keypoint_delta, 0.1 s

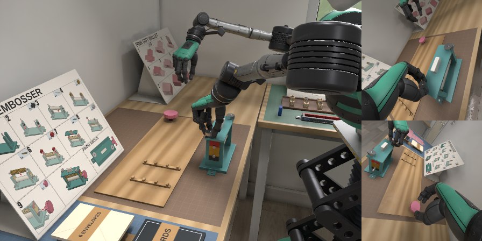R 29 381 1203, 0 100 -1, -58 -1 -81, 28, tips 15 25 124, 23 69 126, 6 68 126, -10 40 66, -21 39 60. L 90 431 859, -1 100 -1, 53 -1 -85, 13, tips 17 -33 124, 24 -59 125, 6 -62 125, -10 -42 58, -21 -41 53. Base. Camera 1295, 0 42 91, 100 -1 0

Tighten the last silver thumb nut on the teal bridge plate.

R499501500498499497504500504t499499500i500500500m500500500r500500499l500500500 L498501499486500511512499494t499498499i499500500m500502499r500501503l500501503 B500500500
